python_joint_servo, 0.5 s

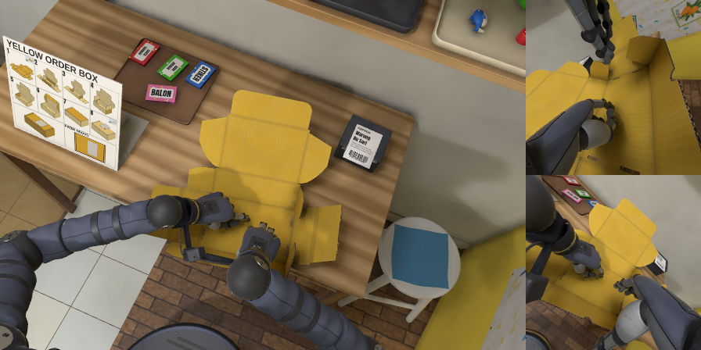R joints 46 21 -57 128 30 -114 65, 415 -44 922, -12 -2 -99, 99 10 -12, 96, tips 15 -12 123, 21 105 124, 4 106 126, -13 106 122, -28 101 104. L joints 32 34 -52 110 39 -58 11, 491 56 804, 6 -8 -99, -70 71 -10, 0, tips 32 -78 95, 29 -109 122, 5 -41 64, -10 -37 58, -22 -37 55. Torso joints 676. Base. Camera 223 -83 1812, 40 9 -91, 38 -92 8
right.servo_j([0.808, 0.372, -0.991, 2.241, 0.517, -1.994, 1.129])
right.gripper.move(0.096)
right.move_thumb(0.015, -0.012, 0.123)
right.move_index(0.021, 0.105, 0.124)
right.move_middle(0.004, 0.106, 0.126)
right.move_ring(-0.013, 0.106, 0.122)
right.move_little(-0.028, 0.101, 0.104)
left.servo_j([0.555, 0.598, -0.909, 1.913, 0.688, -1.020, 0.184])
left.gripper.move(0.000)
left.move_thumb(0.032, -0.078, 0.095)
left.move_index(0.029, -0.109, 0.122)
left.move_middle(0.005, -0.041, 0.064)
left.move_ring(-0.010, -0.037, 0.058)
left.move_little(-0.022, -0.037, 0.055)
torso.move(0.676)
base.move(0.000, 0.000, 0.000)

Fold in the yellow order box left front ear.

right.servo_j([0.813, 0.498, -1.085, 2.241, 0.565, -1.804, 1.106])
right.gripper.move(0.071)
right.move_thumb(0.015, 0.005, 0.124)
right.move_index(0.021, 0.089, 0.125)
right.move_middle(0.004, 0.090, 0.126)
right.move_ring(-0.013, 0.088, 0.122)
right.move_little(-0.028, 0.088, 0.109)
left.servo_j([0.565, 0.584, -0.930, 1.890, 0.692, -1.053, 0.176])
left.move_thumb(0.033, -0.078, 0.095)
left.move_index(0.030, -0.096, 0.125)
left.move_ring(-0.010, -0.038, 0.058)
left.move_little(-0.022, -0.037, 0.054)
